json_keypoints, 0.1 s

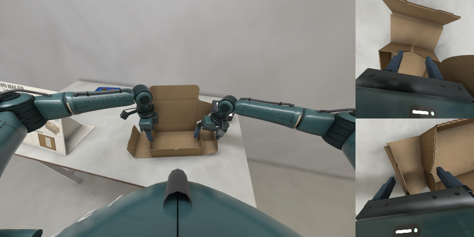R 469 -146 42, -1 23 -97, -4 97 23, 109. L 462 125 83, -2 0 -100, 100 3 -2, 59. Base. Head 0 45. Camera 109 -1 531, 71 0 -71, 0 -100 0
{"right": {"points": [470.1, -172.9, 158.8, 471.7, -208.0, 27.3, 466.4, -83.0, 56.6]}, "left": {"points": [464.1, 125.5, 203.4, 501.4, 126.3, 82.8, 422.7, 124.4, 84.0]}, "base": [0.0, 0.0, 0.000], "head": [0.000, 0.784]}

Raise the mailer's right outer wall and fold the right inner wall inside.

{"right": {"points": [470.4, -172.9, 157.8, 471.7, -208.1, 26.3, 466.5, -83.0, 55.6]}, "left": {"points": [464.1, 126.7, 189.7, 500.0, 127.8, 68.4, 420.0, 126.0, 71.2]}}
